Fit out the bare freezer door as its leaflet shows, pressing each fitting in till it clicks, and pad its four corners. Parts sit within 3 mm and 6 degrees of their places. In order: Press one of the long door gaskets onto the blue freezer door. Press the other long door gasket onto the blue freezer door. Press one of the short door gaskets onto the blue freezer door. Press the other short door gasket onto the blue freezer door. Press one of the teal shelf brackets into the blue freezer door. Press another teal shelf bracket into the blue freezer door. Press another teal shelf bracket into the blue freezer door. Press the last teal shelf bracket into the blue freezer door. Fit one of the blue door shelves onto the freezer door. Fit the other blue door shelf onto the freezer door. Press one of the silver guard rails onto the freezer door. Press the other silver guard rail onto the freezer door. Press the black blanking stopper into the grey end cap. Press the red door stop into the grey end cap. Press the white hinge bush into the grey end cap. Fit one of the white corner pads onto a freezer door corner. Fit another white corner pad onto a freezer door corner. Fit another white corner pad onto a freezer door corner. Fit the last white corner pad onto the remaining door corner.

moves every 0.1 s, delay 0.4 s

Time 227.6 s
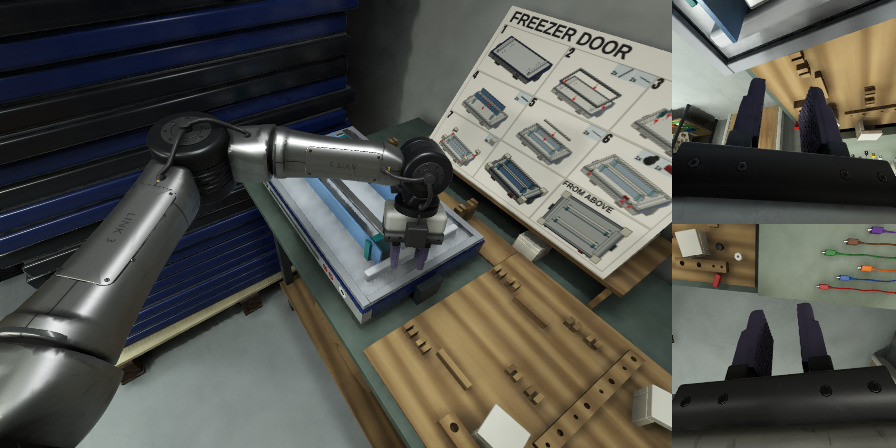C549 R584563201527592528572500431025e602556122 L532620334498596474600500492033e452569342 E544548

L525502451493516502500
L524504451494515503500
L523508452494515503500
L523511452494515503500
L522515453495514503500
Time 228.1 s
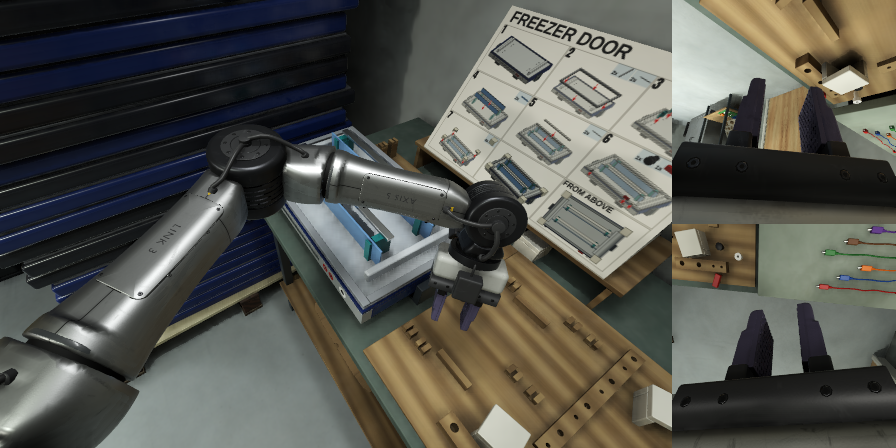C549 R584563201527592528572500431025e602556122 L545620307486592464593500464033e472571336 E544548

L521518455495514504500e540514468
L520521457495514504500e539513465
L519522460496513503500e535516464
L517522465497511503500e529517465
L514519471497510503500
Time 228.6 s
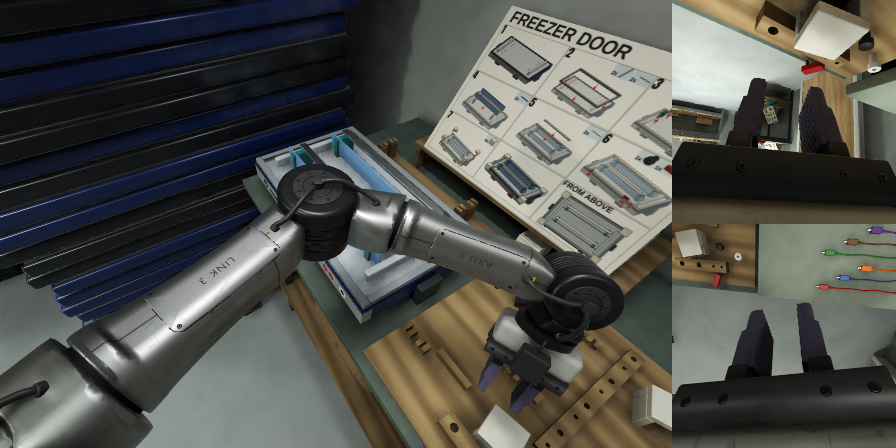C549 R584563201527592528572500431025e602556122 L559626279468586460578500437033e494577324 E544548

L511515478498508502500
L508514484499507502500
L505516489
L503519492
L502513496500500500500
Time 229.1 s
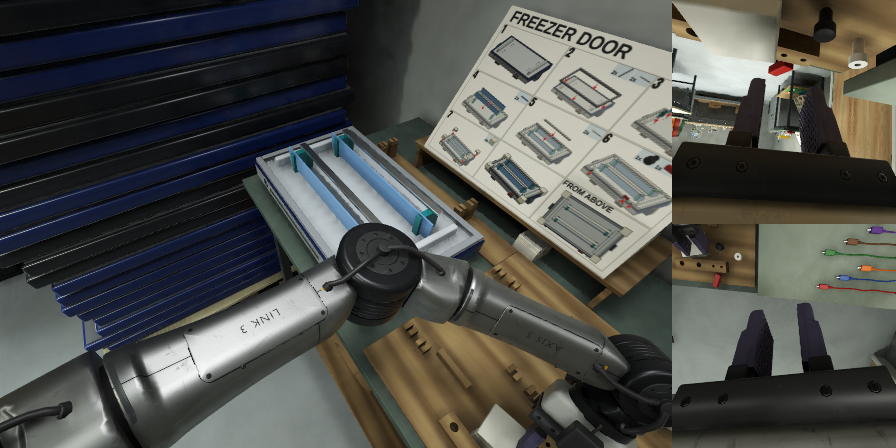C549 R584563201527592528572500431025e602556122 L567636261455581462564499423033e512585305 E544548

hold
hold
hold
L501505500500500499500
L502511500
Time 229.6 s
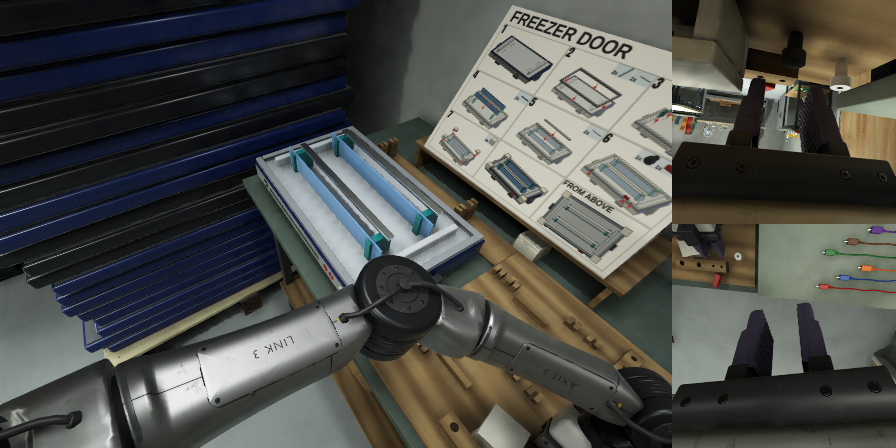C549 R584563201527592528572500431025e602556122 L570644255451579464559500419033e517591296 E544548

L501512500
L501510500
L500506500
hold
hold
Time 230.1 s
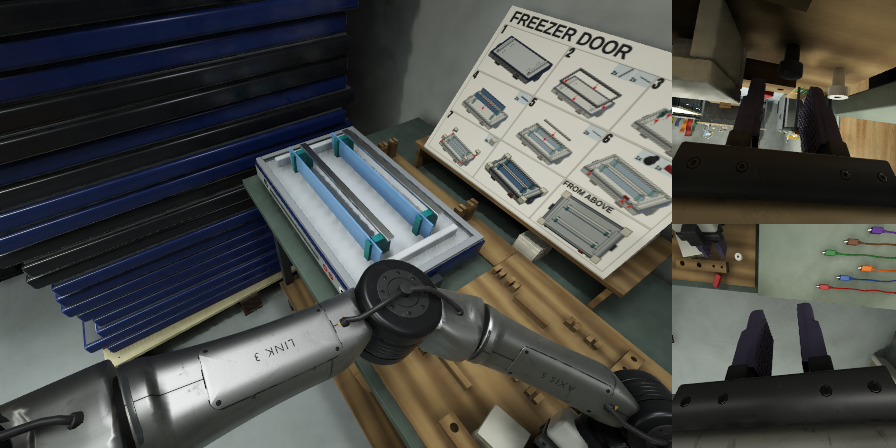C549 R584563201527592528572500431025e602556122 L571646256452580464558499419033e517592295 E544548

L500500501501499500467
hold
L500500500500500500500
hold
hold
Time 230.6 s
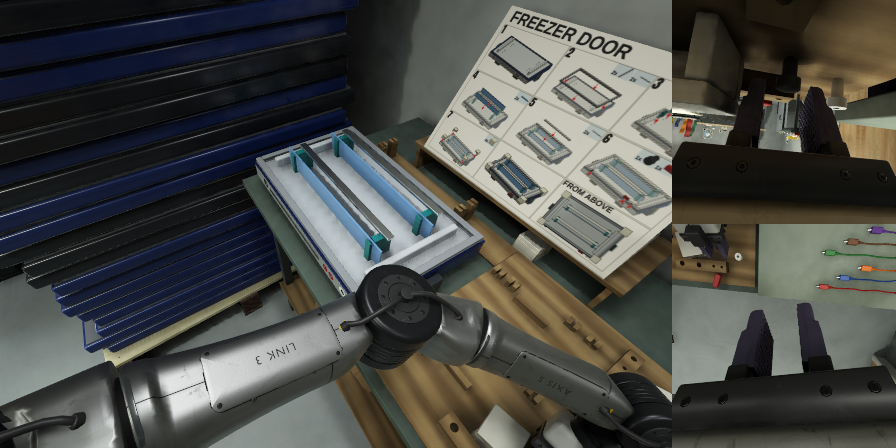C549 R584563201527592528572500431025e602556122 L571649255452580464559499419033e517593294 E544548

hold
hold
hold
L500499500
L500494500
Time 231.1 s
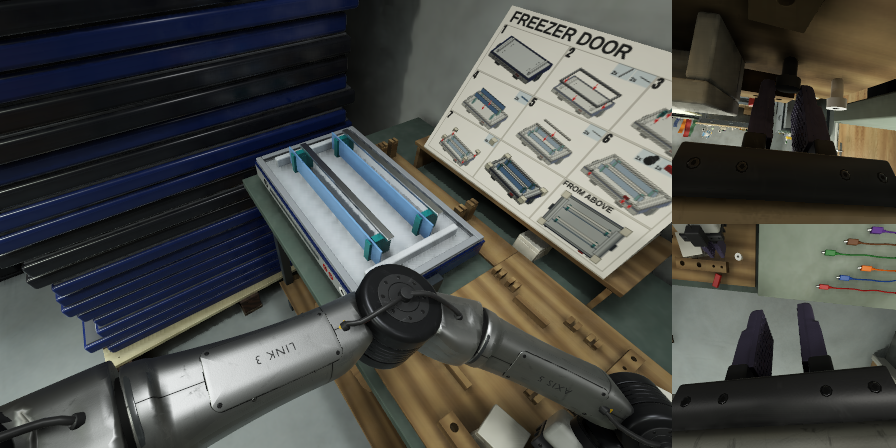C549 R584563201527592528572500431025e602556122 L571649256452580464559500419018e517593295 E544548

L500487501
L500480501
L500474500
L500466499
L500461500
L500461501
